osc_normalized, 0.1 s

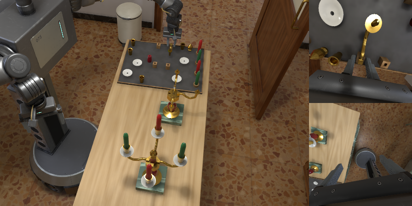R 360 -359 1240, 0 0 -100, -72 -70 0, 110. L 474 646 872, -2 5 -100, -96 -28 0, 30. Base. Camera 951 -783 2200, -23 57 -79, 91 41 4

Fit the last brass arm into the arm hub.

[0.000, 0.000, 0.000, 0.000, 0.000, 0.000, -1.00, 0.000, 0.000, 0.000, 0.000, 0.000, 0.000, 0.99, 0.000, 0.000, 0.000]
